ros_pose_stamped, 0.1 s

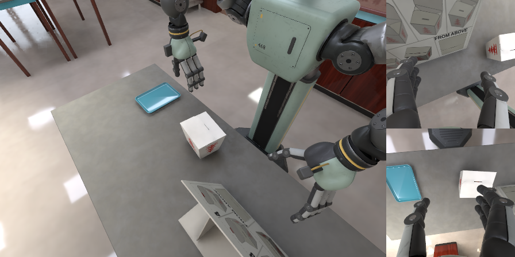R 469 -115 1101, 0 9 -100, 1 100 9, 96, tips 0 -54 152, 23 60 148, 0 60 148, -23 60 149. L 516 345 1080, 27 -27 -92, -39 -91 15, 126, tips 0 72 145, 23 -72 147, 0 -72 147, -23 -71 147. Base. Camera 789 358 1531, -36 -50 -79, -78 62 -4
right_pose: {position: {x: 0.4695, y: -0.1148, z: 1.1009}, orientation: {x: 0.003, y: 0.999, z: 0.043, w: 0.001}}
right_gripper: {position: 0.0960}
right_thumb: {thumb_x: 0.0000, thumb_y: -0.0540, thumb_z: 0.1518}
right_index: {index_x: 0.0230, index_y: 0.0599, index_z: 0.1485}
right_middle: {middle_x: 0.0000, middle_y: 0.0598, middle_z: 0.1483}
right_ring: {ring_x: -0.0230, ring_y: 0.0595, ring_z: 0.1486}
left_pose: {position: {x: 0.5159, y: 0.3446, z: 1.0804}, orientation: {x: 0.964, y: -0.183, z: 0.162, w: 0.110}}
left_gripper: {position: 0.1261}
left_thumb: {thumb_x: 0.0000, thumb_y: 0.0720, thumb_z: 0.1454}
left_index: {index_x: 0.0230, index_y: -0.0721, index_z: 0.1469}
left_middle: {middle_x: 0.0000, middle_y: -0.0720, middle_z: 0.1468}
left_ring: {ring_x: -0.0230, ring_y: -0.0708, ring_z: 0.1469}
base: {forward: 0.0000, left: 0.0000, turn_left: 0.000}

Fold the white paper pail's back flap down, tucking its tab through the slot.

right_pose: {position: {x: 0.4694, y: -0.1147, z: 1.1010}, orientation: {x: 0.003, y: 0.999, z: 0.043, w: 0.001}}
right_gripper: {position: 0.1261}
right_thumb: {thumb_x: 0.0000, thumb_y: -0.0759, thumb_z: 0.1448}
right_index: {index_x: 0.0230, index_y: 0.0696, index_z: 0.1477}
right_middle: {middle_x: 0.0000, middle_y: 0.0696, middle_z: 0.1475}
right_ring: {ring_x: -0.0230, ring_y: 0.0701, ring_z: 0.1478}
left_gripper: {position: 0.1256}
left_thumb: {thumb_x: 0.0000, thumb_y: 0.0760, thumb_z: 0.1454}
left_index: {index_x: 0.0230, index_y: -0.0739, index_z: 0.1470}
left_middle: {middle_x: 0.0000, middle_y: -0.0742, middle_z: 0.1469}
left_ring: {ring_x: -0.0230, ring_y: -0.0743, ring_z: 0.1469}
base: {forward: 0.0000, left: 0.0001, turn_left: 0.000}
